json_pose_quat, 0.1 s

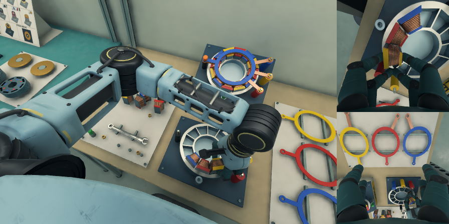R 414 -341 1131, 0 0 -100, -100 0 0, 112, tips 19 -66 131, 19 66 131, -19 66 131, -19 -66 131. L 302 -77 967, -1 -1 -100, 87 50 -2, 26, tips 19 21 130, 19 -21 131, -19 -5 130, -19 5 130. Base. Camera 119 24 1443, 51 21 -83, 38 -93 0
{"right": {"position": [0.414, -0.341, 1.131], "rotation": [0.000, 0.706, -0.709, -0.001], "gripper": 0.112, "thumb": [0.019, -0.066, 0.131], "index": [0.019, 0.066, 0.131], "middle": [-0.019, 0.066, 0.131], "ring": [-0.019, -0.066, 0.131]}, "left": {"position": [0.302, -0.077, 0.967], "rotation": [0.003, -0.501, -0.866, 0.009], "gripper": 0.026, "thumb": [0.019, 0.021, 0.130], "index": [0.019, -0.021, 0.131], "middle": [-0.019, -0.005, 0.130], "ring": [-0.019, 0.005, 0.130]}, "base": [0.000, 0.000, 0.000]}

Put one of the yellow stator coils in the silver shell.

{"right": {"position": [0.413, -0.341, 1.131]}, "left": {"position": [0.302, -0.077, 0.964], "rotation": [0.001, -0.501, -0.866, 0.006], "gripper": 0.011, "thumb": [0.019, -0.002, 0.120], "index": [0.019, 0.016, 0.108], "middle": [-0.019, 0.030, 0.103], "ring": [-0.019, -0.030, 0.103]}}
